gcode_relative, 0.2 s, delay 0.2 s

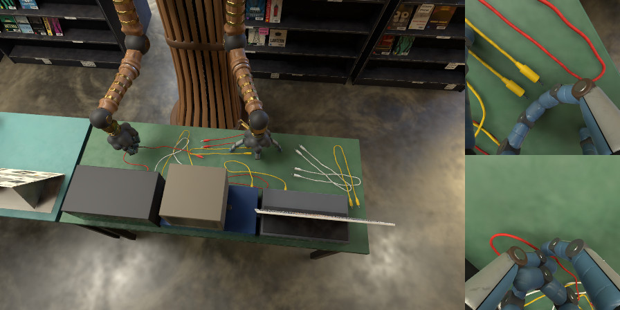R 567 -223 856, -5 13 -99, -38 91 14, 0, tips 0 15 156, 9 0 177, 0 -24 111, -10 0 176. L 504 367 810, 0 3 -100, -100 -10 0, 0, tips 0 6 162, 128 0 171, 0 -8 162, -113 0 178. Base. Camera 1104 346 2061, -41 -7 -91, -11 99 -3

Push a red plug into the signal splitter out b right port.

T1 G91 G1 X-0.1 Y0.5 Z0.2
T1 M100 (thumb) 0.0 0.0 -1.1
T2 G91 G1 X0.1 Y-18.3 Z4.5 A0.0 B0.0 C0.0 S8.0
T2 M100 (thumb) 0.0 3.8 1.5
T2 M100 (index) 10.6 0.0 -7.8
T2 M100 (middle) 0.0 -6.0 2.5
T2 M100 (ring) -9.9 0.0 -6.8
